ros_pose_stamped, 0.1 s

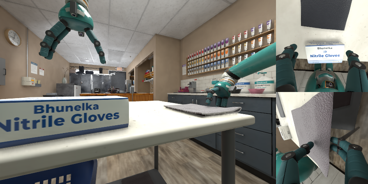R 465 -500 860, 0 71 -70, 1 -70 -71, 44, tips 0 -31 145, 12 30 146, -12 30 146. L 504 53 1039, 0 0 -100, 0 -100 0, 126, tips 0 75 145, 12 -74 147, -12 -74 147. Head -20 0. Camera 173 -30 927, 94 -33 0, -33 -94 0
right_pose: {position: {x: 0.4649, y: -0.5000, z: 0.8596}, orientation: {x: -0.922, y: -0.006, z: 0.000, w: 0.387}}
right_gripper: {position: 0.0435}
right_thumb: {thumb_x: 0.0000, thumb_y: -0.0310, thumb_z: 0.1454}
right_index: {index_x: 0.0115, index_y: 0.0296, index_z: 0.1465}
right_middle: {middle_x: -0.0115, middle_y: 0.0297, middle_z: 0.1464}
left_pose: {position: {x: 0.5039, y: 0.0527, z: 1.0387}, orientation: {x: -1.000, y: 0.000, z: 0.002, w: 0.002}}
left_gripper: {position: 0.1261}
left_thumb: {thumb_x: 0.0000, thumb_y: 0.0751, thumb_z: 0.1454}
left_index: {index_x: 0.0115, index_y: -0.0740, index_z: 0.1466}
left_middle: {middle_x: -0.0115, middle_y: -0.0740, middle_z: 0.1466}
head: {pan: -0.341, tilt: -0.004}

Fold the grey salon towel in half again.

right_pose: {position: {x: 0.4647, y: -0.5004, z: 0.8611}, orientation: {x: -0.921, y: -0.006, z: -0.001, w: 0.391}}
right_gripper: {position: 0.0344}
right_thumb: {thumb_x: 0.0000, thumb_y: -0.0260, thumb_z: 0.1454}
right_index: {index_x: 0.0115, index_y: 0.0247, index_z: 0.1465}
right_middle: {middle_x: -0.0115, middle_y: 0.0247, middle_z: 0.1464}
left_pose: {position: {x: 0.5040, y: 0.0527, z: 1.0388}, orientation: {x: -1.000, y: 0.000, z: 0.002, w: 0.002}}
